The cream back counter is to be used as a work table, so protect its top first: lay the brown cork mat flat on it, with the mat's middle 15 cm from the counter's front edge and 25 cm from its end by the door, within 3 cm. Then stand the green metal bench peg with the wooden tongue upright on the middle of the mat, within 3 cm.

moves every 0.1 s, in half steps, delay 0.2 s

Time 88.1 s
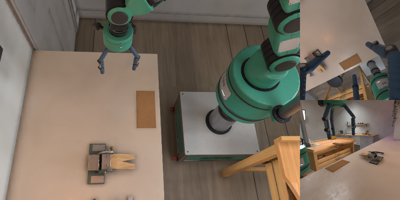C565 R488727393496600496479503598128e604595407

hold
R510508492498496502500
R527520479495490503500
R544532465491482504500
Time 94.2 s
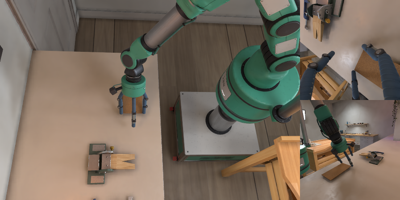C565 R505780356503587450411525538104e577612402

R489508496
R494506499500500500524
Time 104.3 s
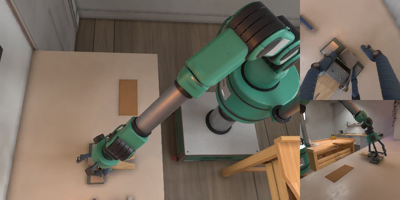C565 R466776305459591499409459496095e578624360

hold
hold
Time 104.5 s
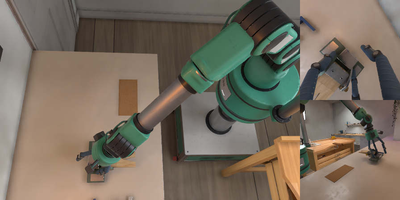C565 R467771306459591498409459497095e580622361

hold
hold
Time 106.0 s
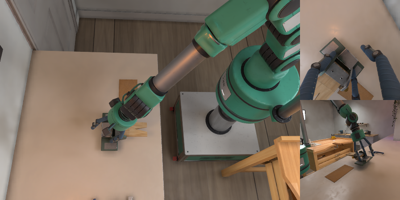C565 R481771344458591498409458497095e590608382

R540494607500502498500
R540496607
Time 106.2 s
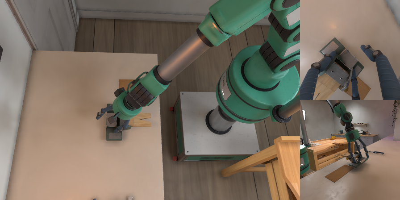C565 R485771355459591498409459497095e593605388

R541504603502502498500
R536518590
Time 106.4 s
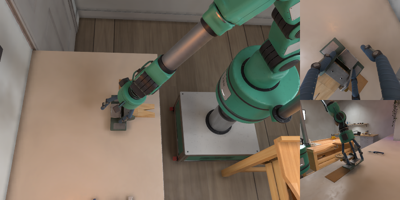C565 R488770366459591498409459498095e596603393

R528528569
R519532543
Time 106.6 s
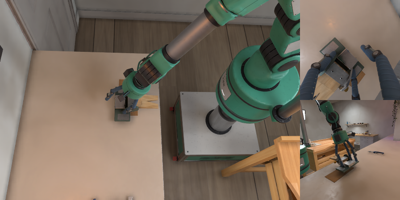C565 R493772376458591498409458498095e597602397

R510526521
R505518505
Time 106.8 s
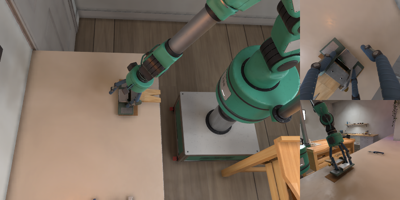C565 R495775383459591499409459498095e596603399

R502510500
R504504499
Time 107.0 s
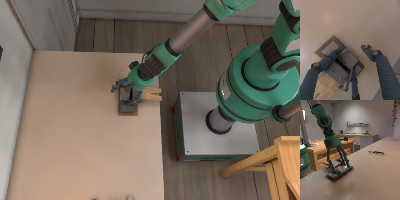C565 R495778384459591499409459498095e595605399

hold
hold
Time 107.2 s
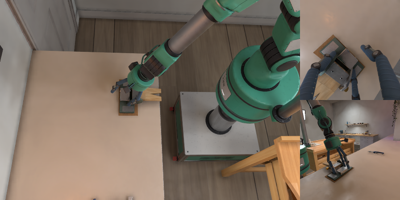C565 R496779384459591499409459498095e595605399

R502504500
hold
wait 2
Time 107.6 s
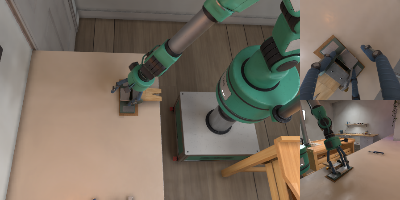C565 R496779384459591499409459498095e595605399

R500500500500500500500
hold
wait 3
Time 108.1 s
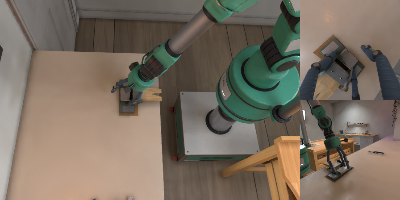C565 R496779384459591499409459498095e595605399

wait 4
R500500500500500500532
hold
hold
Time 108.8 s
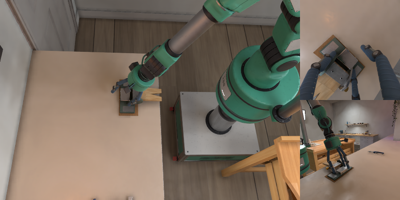C565 R496779384459591499409459498095e595605399

hold
hold
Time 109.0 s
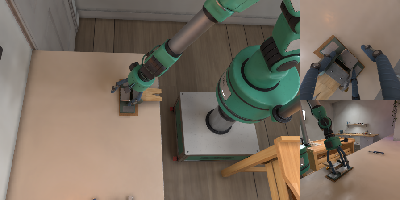C565 R496779384459591499409459498113e595605399

hold
R502494500
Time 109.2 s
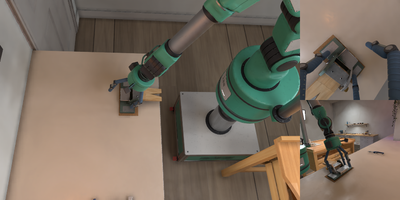C565 R496779384459591499409459498128e595605399

R510482500
R518464500
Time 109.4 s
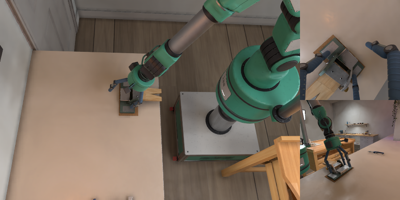C565 R496779384459591499409459498128e596605399

R526444502
R531428500500500498500
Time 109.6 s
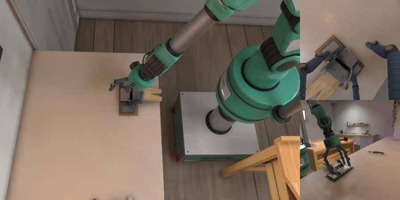C565 R498775384459591499409459498128e598602400

R533416501
R529412500
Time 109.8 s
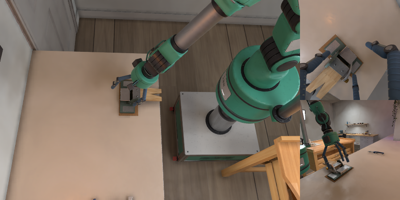C565 R501768385459591499409459498128e605597401

R521412498
R515422499
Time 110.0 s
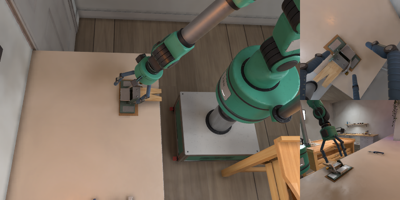C565 R504759385459591499409459498128e613593403

R509438498
R506460501
